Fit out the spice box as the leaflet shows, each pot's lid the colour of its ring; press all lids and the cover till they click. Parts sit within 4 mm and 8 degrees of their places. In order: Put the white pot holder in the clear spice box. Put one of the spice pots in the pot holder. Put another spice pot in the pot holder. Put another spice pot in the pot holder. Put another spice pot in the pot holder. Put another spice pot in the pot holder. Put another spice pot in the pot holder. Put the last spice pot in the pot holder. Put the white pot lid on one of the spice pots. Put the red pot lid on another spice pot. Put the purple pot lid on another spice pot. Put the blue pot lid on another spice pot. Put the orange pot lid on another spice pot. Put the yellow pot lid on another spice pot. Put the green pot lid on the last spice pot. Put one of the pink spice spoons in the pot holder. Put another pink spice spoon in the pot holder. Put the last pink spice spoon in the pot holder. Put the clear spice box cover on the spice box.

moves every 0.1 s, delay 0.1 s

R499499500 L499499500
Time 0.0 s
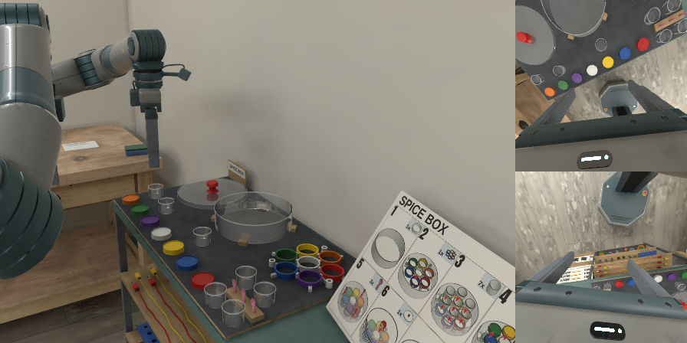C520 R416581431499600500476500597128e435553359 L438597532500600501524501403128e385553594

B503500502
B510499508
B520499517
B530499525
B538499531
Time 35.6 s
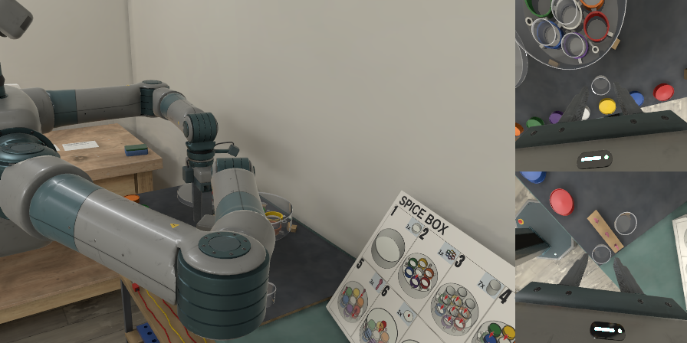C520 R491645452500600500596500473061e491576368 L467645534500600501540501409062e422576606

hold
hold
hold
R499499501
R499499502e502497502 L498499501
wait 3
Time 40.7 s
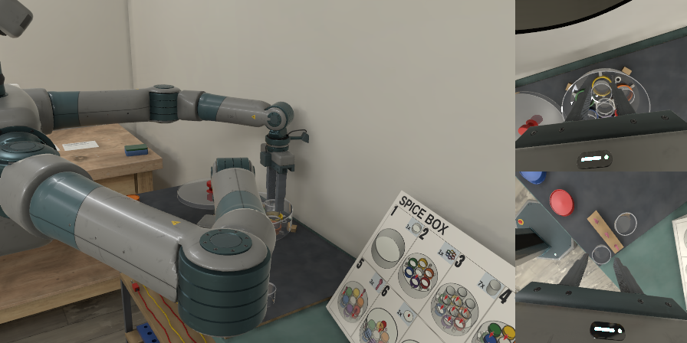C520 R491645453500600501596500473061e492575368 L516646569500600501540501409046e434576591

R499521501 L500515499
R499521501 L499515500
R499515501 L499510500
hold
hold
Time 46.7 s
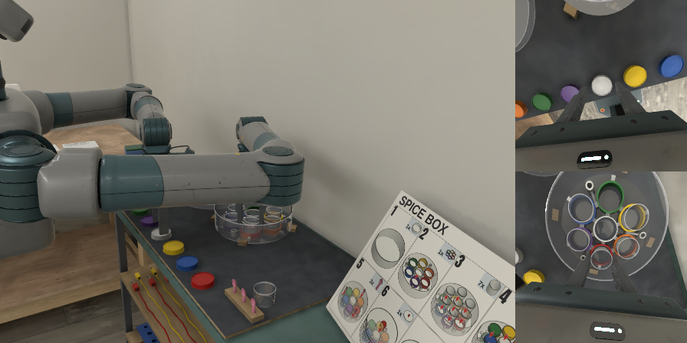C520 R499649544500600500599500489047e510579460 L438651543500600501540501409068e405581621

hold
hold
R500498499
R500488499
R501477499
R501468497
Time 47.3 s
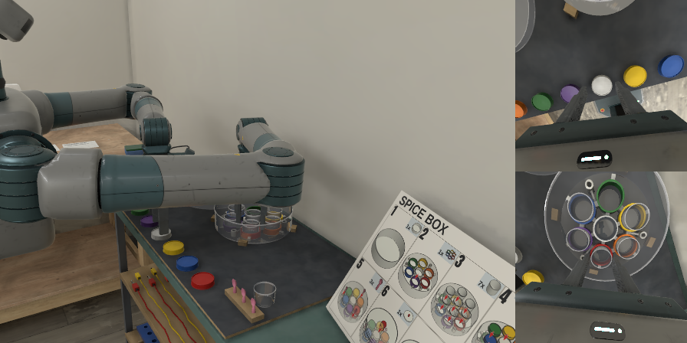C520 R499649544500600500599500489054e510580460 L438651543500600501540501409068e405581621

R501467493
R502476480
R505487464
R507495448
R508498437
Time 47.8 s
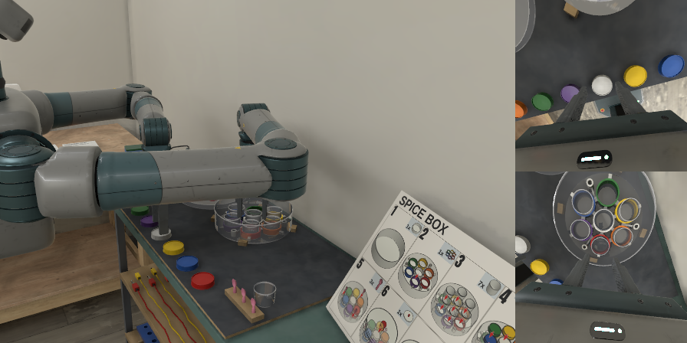C520 R500639537501600500599500489054e511574455 L438651543500600501540501409068e405581621

R509499430
R510498428500500500508
R510498428
R510498429e498500430
R509498430e494499431
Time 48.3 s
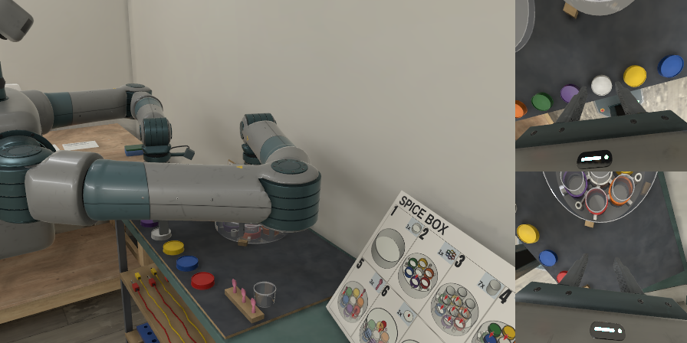C520 R503639509501600501599499489062e513575428 L438651543500600501540501409068e405581621

R509499431e490499432
R509501432e487501433
R510505434e484503435
R509511444e484504447
R508516457e486507460
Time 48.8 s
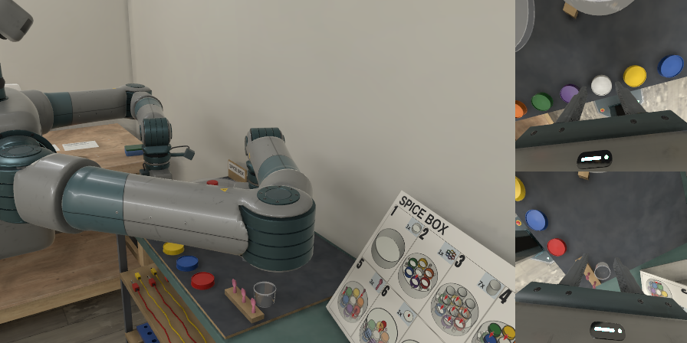C520 R507640482501600501599499489062e508574399 L438651543500600501540501409068e405582621

R505514474
R502510486
hold
hold
hold
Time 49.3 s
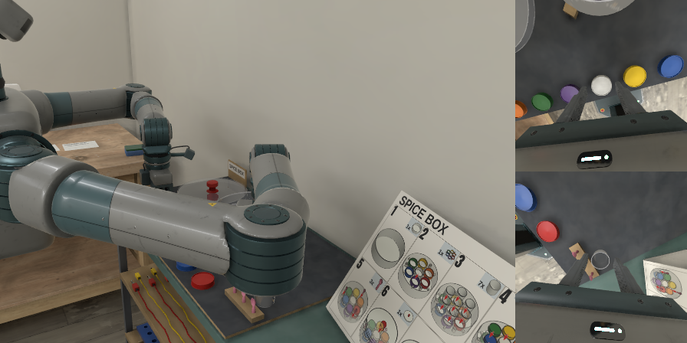C520 R508644473500600501599500489062e504576388 L438651543500600501540501409068e405581621

R499499500
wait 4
R498498501
R498498502
hold
hold
R499499500
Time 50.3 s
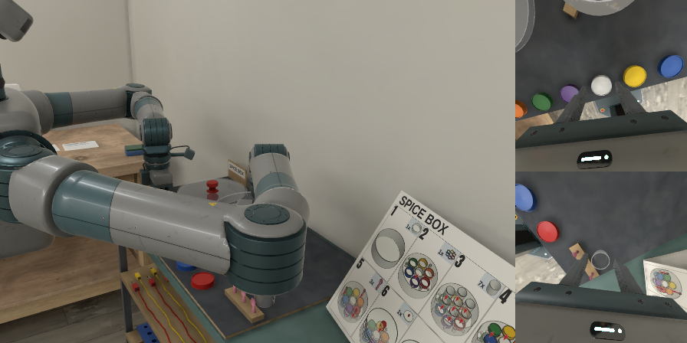C520 R508644473500600501599500489062e504576388 L438651543500600501540501409068e405581621

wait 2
R498512499
R497523499
R497524498
R499516499
hold
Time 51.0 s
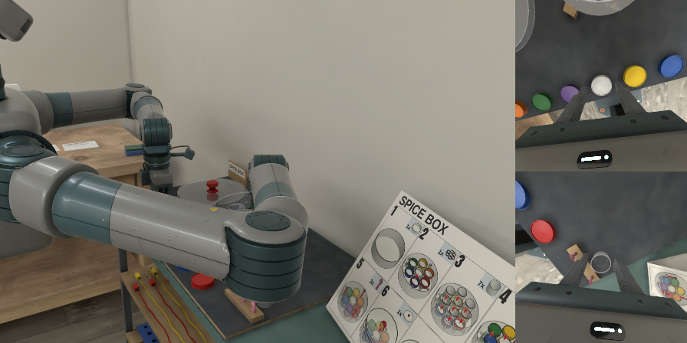C520 R508651473500600500599500489062e504579388 L438651543500600501540501409068e405581621

hold
hold
R499499500500500500474
hold
hold
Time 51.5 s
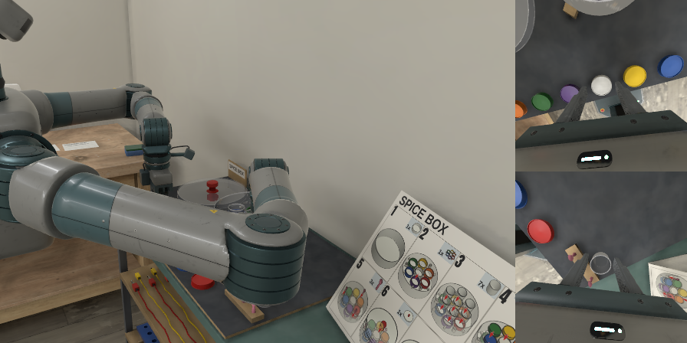C520 R508652473500600501599500489046e503580388 L438651543500600501540501409068e405581621

hold
R499497501
R499487502
R500474507
R499461521
R498455538
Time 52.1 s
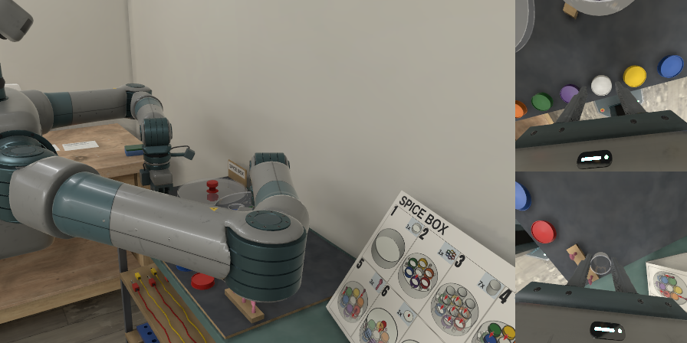C520 R508647474500600501599500489045e504579388 L438651543500600501540501409068e405581621

R495461554e518481557 Le499501501
R494471566
R492483573
R491491576
R491495578
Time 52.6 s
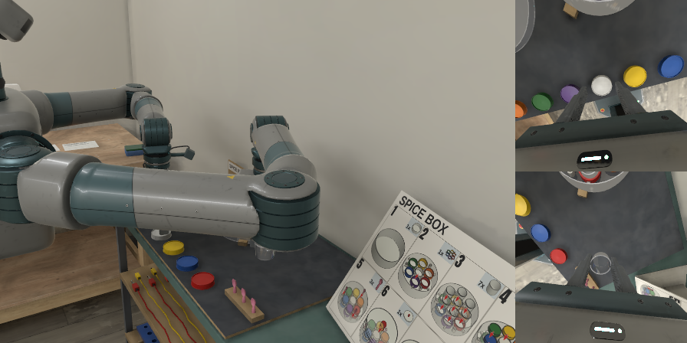C520 R508635497500600500599500489045e511572409 L438651543500600501540501409068e405582621

R490496578
R490496577
R491496575e493495576
R492497574
R492498574
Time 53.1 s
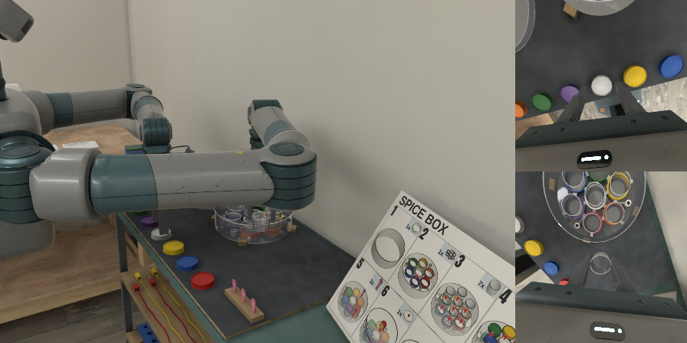C520 R506634528500600500599500489045e513571441 L438651543500600501540501409068e405582621

R493499574
R493499574
R493500574
R493499574
R493499570
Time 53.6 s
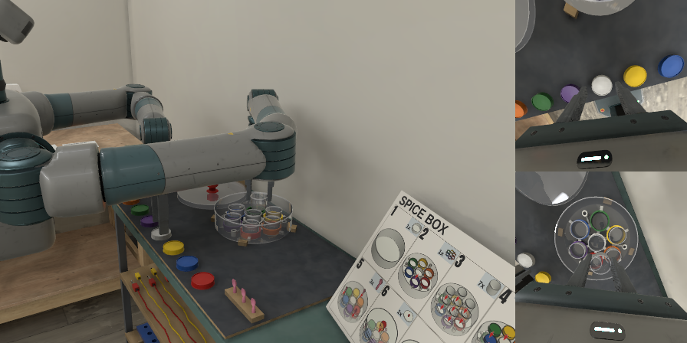C520 R504634558499600500599501489045e507570470 L438651543500600501540501409068e405582621

R493501563
R495511544
R497522525
R499529510
R500530503
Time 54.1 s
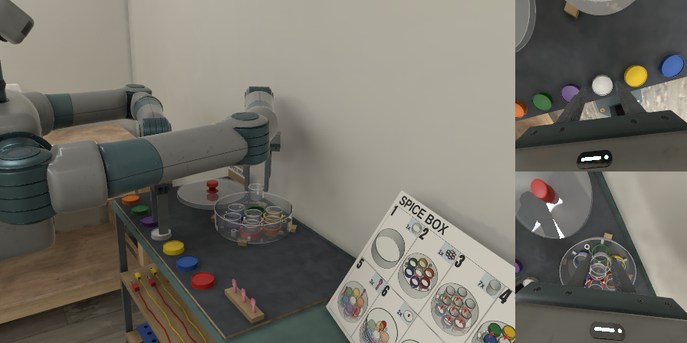C520 R503637578500600500599500489045e495572493 L437651544500600501540501409068e405582621

R499522500
R499513500
hold
hold
hold
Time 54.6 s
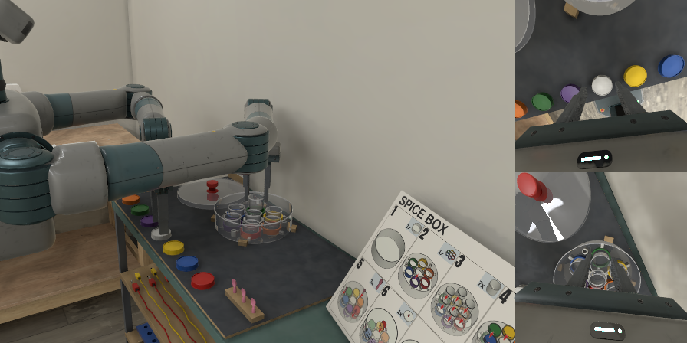C520 R503645579500600500599500489045e494576494 L438651543500600501540501409068e405582621

hold
hold
R499499498
R499499497
R500499497
R500499497
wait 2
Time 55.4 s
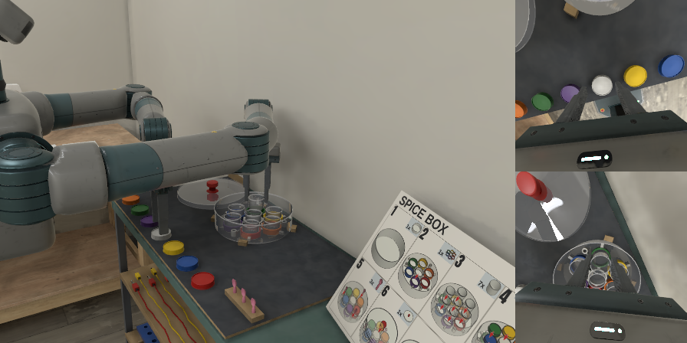C520 R503645579500600500599500489045e495577494 L438651543500600501540501409068e405582621

hold
R500500499
R500503499 L500500499
R499510499 L501507498
R499515499 L501514497
R499514499 L501514496
R499510499 L500509497
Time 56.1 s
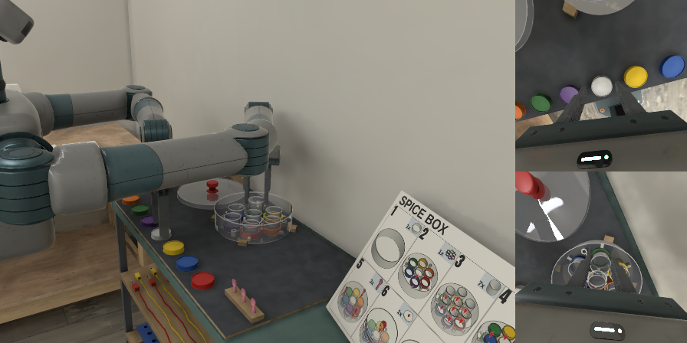C520 R503648579500600500599500489045e495578494 L438653543500600501540501409068e406583621

hold
hold
hold
R499499498500500500514 L500500498500500500474
R499499498500500500508
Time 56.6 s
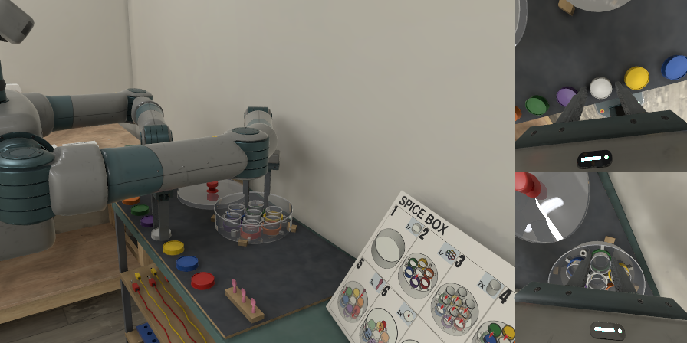C520 R503650579500600500599500489045e495580494 L438655543500600501540501409068e406585621

hold
hold
hold
hold
R500499499
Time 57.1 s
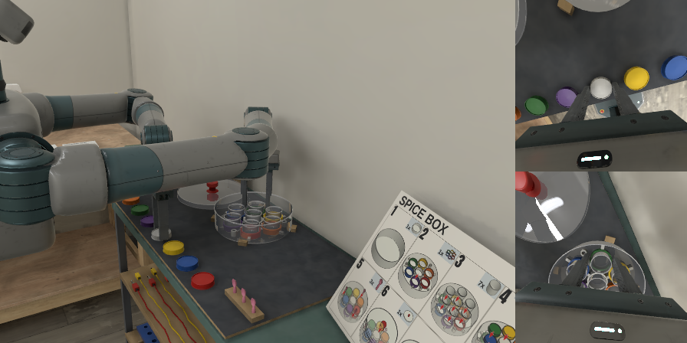C520 R503650578500600500599500489053e495580494 L438656543500600501540501409054e406585620

hold
L500498499
R499495499 L500496500
R499490499 L501493501
R499481499 L502491502
R500474497 L503489504
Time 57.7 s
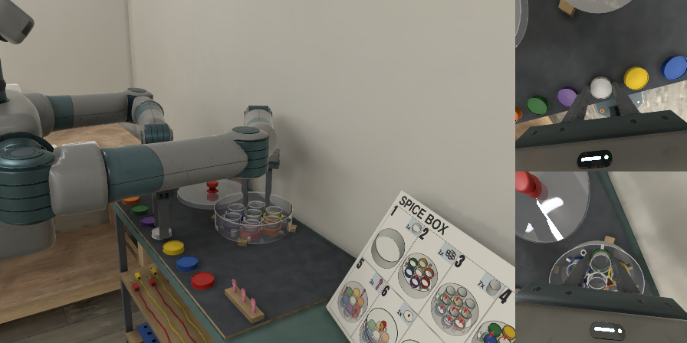C520 R503649579500600500599500489053e495579494 L438655543500600501540501409054e406585621

R501468491 L507486510
R502465481 L511482515
R503471463 L515480519
R503479447 L518480519
R502488434 L520480520
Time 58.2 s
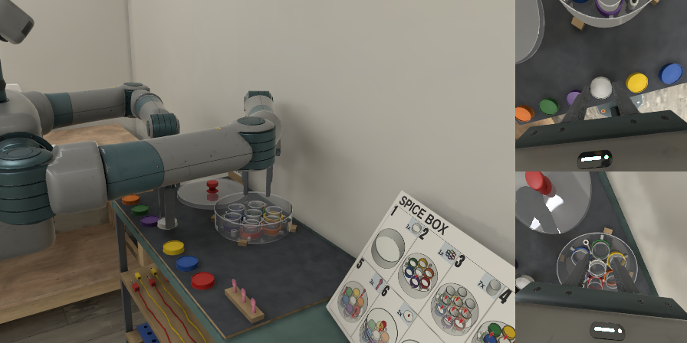C520 R503637572501600501599499489053e498573489 L442649548499600500540501409054e404581622

R498494428 L522480520
R494497426 L522481520
R490498427499500501514 L524482520501500499500
R487498427 L533483524
R483499427 L544485529e509490494
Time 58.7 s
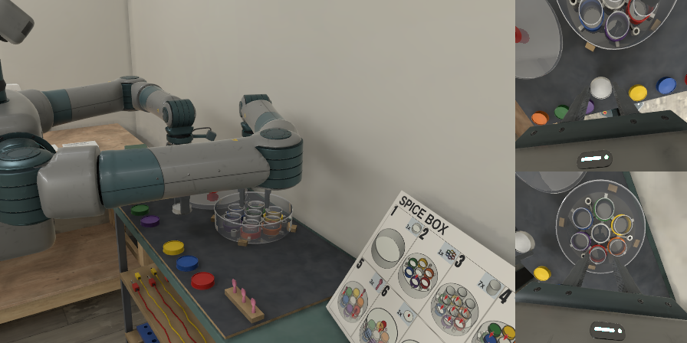C520 R501635544501600501599499490067e509571462 L452641556500600501540501409054e402576624

R480501428 L554490528e517493489
R476504429 L561495524e524495484
R473509431 L564499517
R469514433 L566501510
R467521435 L567505502
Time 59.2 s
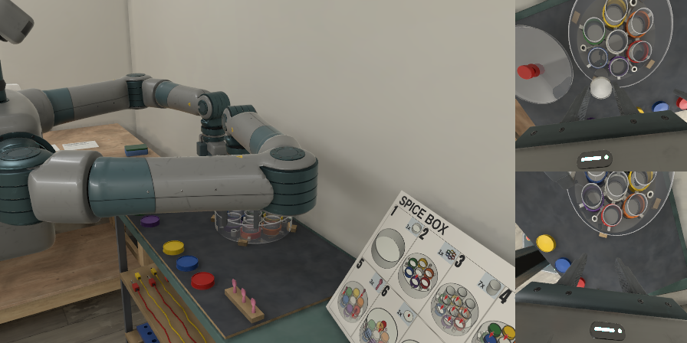C520 R492637517501600501599499489067e513572437 L475638565499600501540501409054e408573619

R465527438 L566511496
R464529440e498516456 L557515492
R464528444 L545515491
R467521452 L527511493
R472514462 L513507495
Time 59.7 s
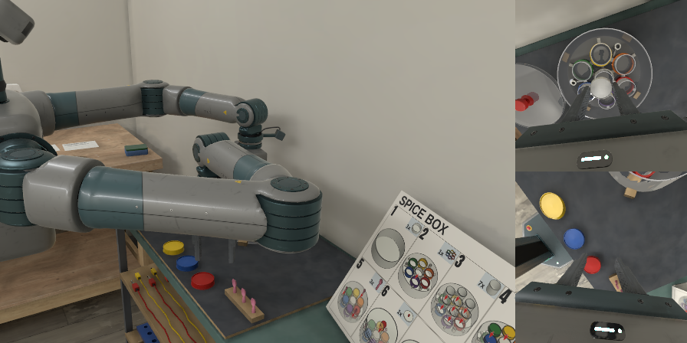C520 R478647493501600501599499489067e512578418 L498643562499600501540502409054e423575605

R482508476 L504503498
R491504489
hold
hold
hold
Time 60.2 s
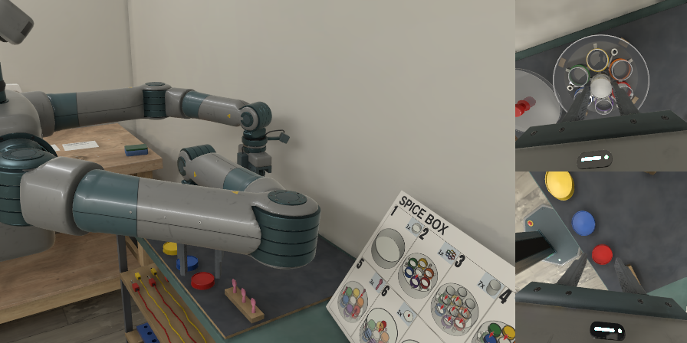C520 R472650486500600500599500489067e511581411 L501644561500600501540501409054e426576602

hold
hold
hold
R498499502 L498499501
hold
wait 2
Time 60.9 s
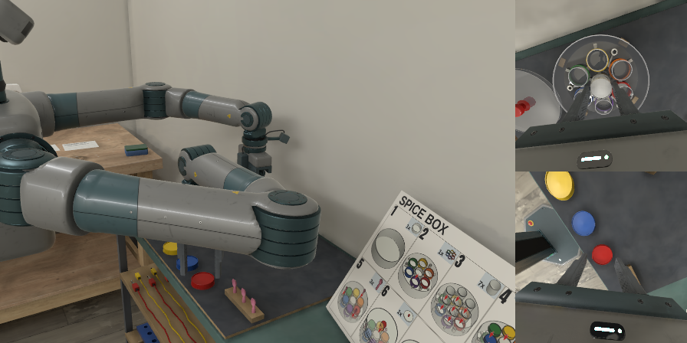C520 R472650486500600500599500489067e511581412 L501644561500600501540501409054e426576602

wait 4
L499503501
L500507501
L500508501
L500505501
hold
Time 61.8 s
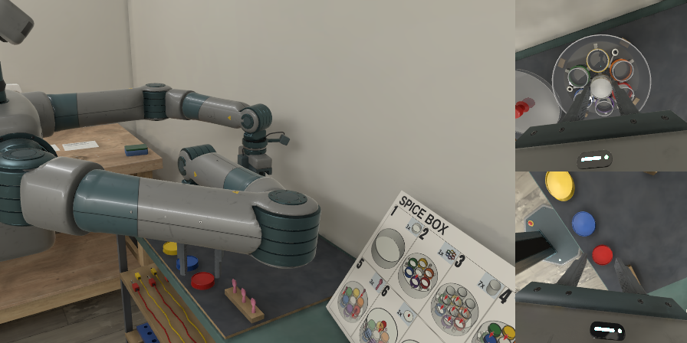C520 R472650486500600500599500489067e511581412 L501646562500600501541501409054e426577602

hold
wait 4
L498500499
L498501498500500500514
L498501498500500500506
L498499499
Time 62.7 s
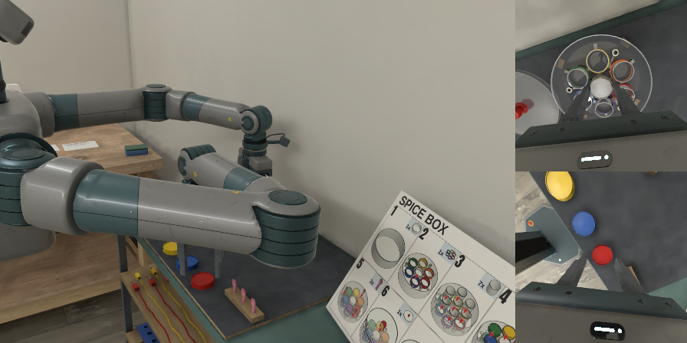C520 R472650486500600500599500489067e511581412 L501647562500600501540501409068e426578602

L498494499
R499501500 L498489500
R500509500 L499488500
R501518499 L500491500500500500480
R501519500
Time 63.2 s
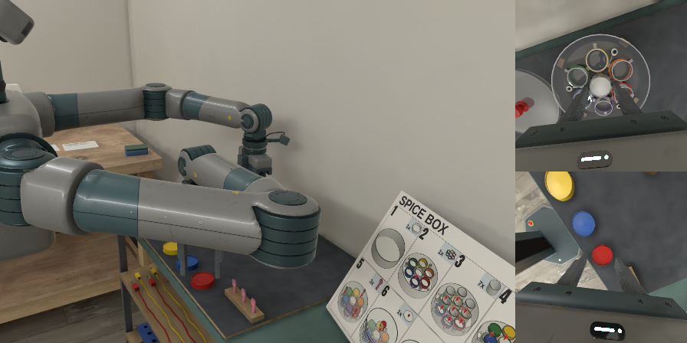C520 R472651486500600500599500489067e511582412 L501645561500600501540501409060e426577602

R500513501500500500474 L500499500
R499506501 L499503501
L498506501
L498509502
L498510501
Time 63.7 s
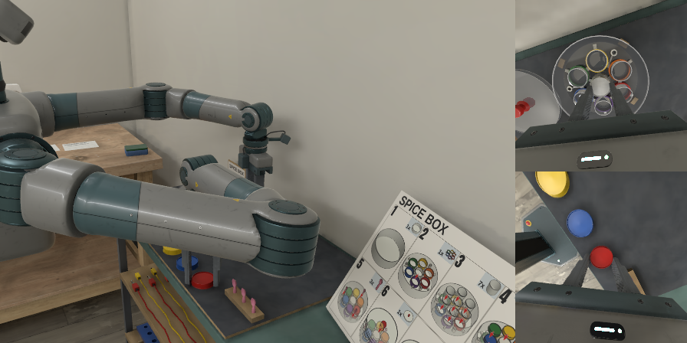C520 R473656486500600500599500489053e511585411 L501645561500600501540501409040e426577602

R499499501 L498508501
R500497502 L498505501
R501495503 L498501501
R502492507 L498496501
R507483518 L496492502
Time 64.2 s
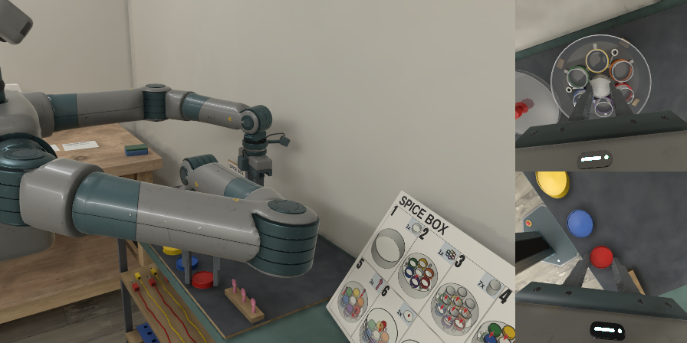C520 R473656486500600500599500489053e511585412 L501647561500600501540501409040e426578602

R512474532 L492489503
R517467546e505477539 L480484508
R519465554 L465482514
R521464558 L449485519
R523463560 L438489519
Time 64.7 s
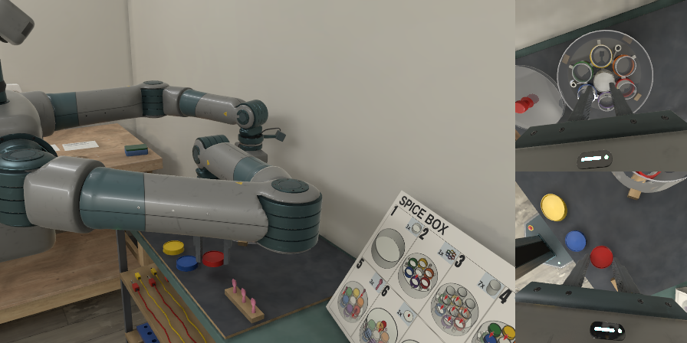C520 R479647499500600500599500489053e513578422 L496643564500600502540502409040e422575606

R523465562501500499500 L431493515
R523471564 L429495511
R524481566 L430496507
R524493566 L432498504499500501528
R524505562 L434501497e460500522
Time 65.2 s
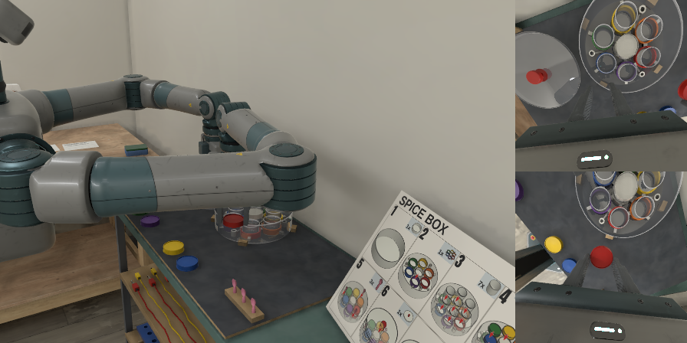C520 R489634524499600500599501489053e513571443 L471640571501600502540501409040e403574623

R522515554 L435506490
R515523538 L435512484
R509527522 L435519480
R504524509 L436523477
R502518501 L439523475
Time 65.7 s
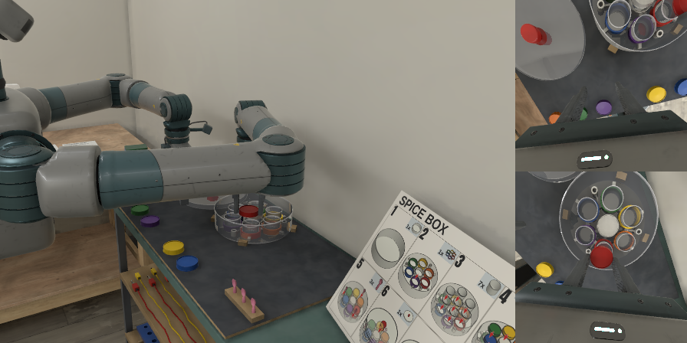C520 R498639543500600500599500490053e510574459 L445643569501600501540501409068e388576632

R500511499 L447519476e485514505
R500506499 L459513480e492508502
R500504500 L474508486
hold
hold
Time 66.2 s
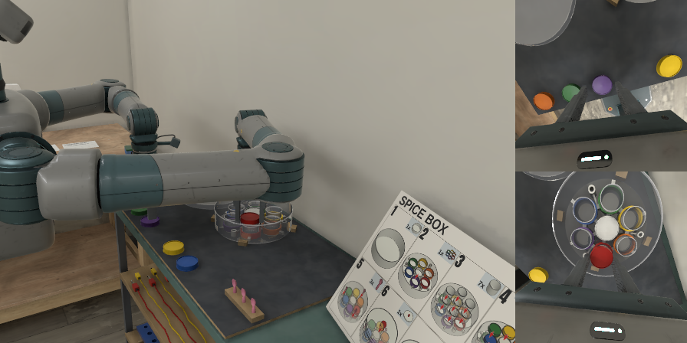C520 R499645544500600500599500489053e510577460 L425650562501600501540501408068e382581634

R500500499
hold
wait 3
R500499498 L500500498
L501500498
R500499497
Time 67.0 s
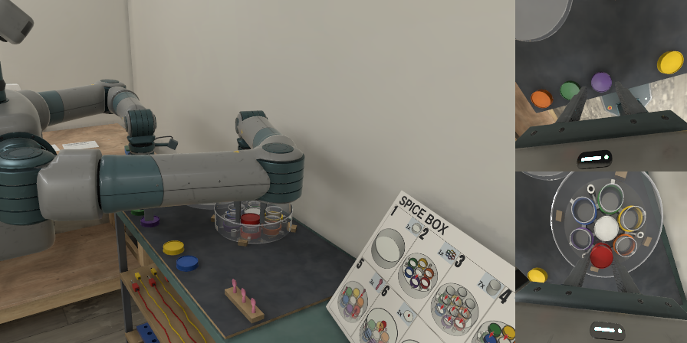C520 R499645544500600500599500489053e510578460 L424650561500600501540501409068e382581634

R500499498
hold
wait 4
R499503499
R499506499
R500506499
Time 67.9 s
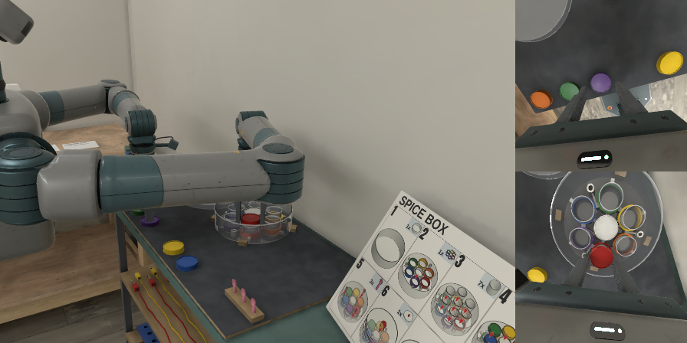C520 R499645544500600500599500489053e510578459 L425651561500600501540501408068e382581634

hold
R500501499
hold
hold
hold
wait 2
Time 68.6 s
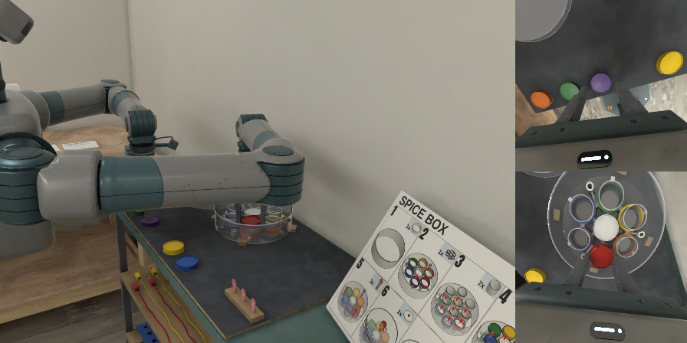C520 R499647544500600500599500489053e510579459 L425651561500600501540501408068e382581634

hold
R499502499
R500505499
R500508499
R500507499 L499501499
R500506499 L499510498
R500505499 L500520498
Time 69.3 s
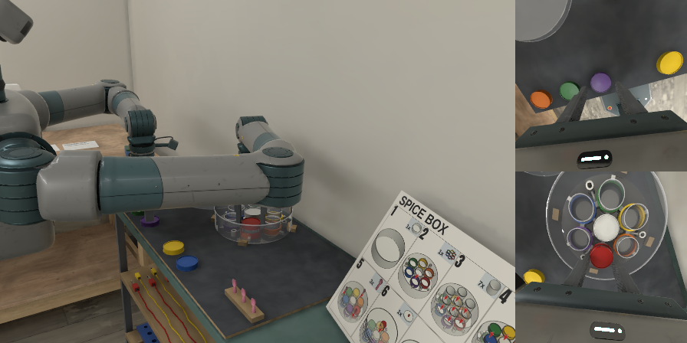C520 R499648544501600501599500489053e510580459 L425651561500600501540501408068e382581634

R499502499 L500520499
R499499499 L501514499
R499498499
hold
hold
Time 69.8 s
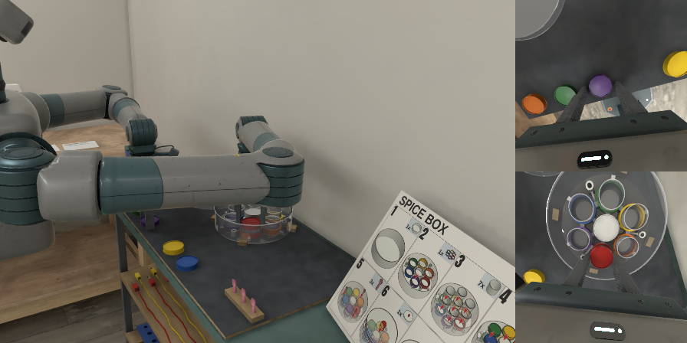C520 R499648544500600500599500489053e510580459 L425657561500600501540501409068e382586634

R499498499500500500514 L499499499500500500474
R499499499500500500506
hold
hold
R500497499 L500497499
